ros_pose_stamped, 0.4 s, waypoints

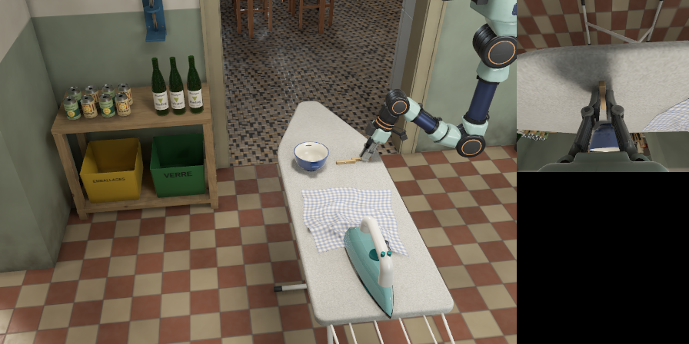R 346 -81 901, 37 -4 -93, 11 99 0, 9. Base. Camera 1014 1285 1985, -15 -77 -62, -98 21 -2
pose: {position: {x: 0.3456, y: -0.0811, z: 0.9006}, orientation: {x: 0.052, y: 0.980, z: -0.011, w: 0.190}}
gripper: {position: 0.0088}
base: {forward: 0.0000, left: 0.0000, turn_left: 0.000}

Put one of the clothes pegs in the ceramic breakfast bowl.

pose: {position: {x: 0.3701, y: -0.0834, z: 0.9458}, orientation: {x: 0.055, y: 0.975, z: -0.015, w: 0.213}}
gripper: {position: 0.0004}
base: {forward: 0.0002, left: 0.0000, turn_left: 0.000}
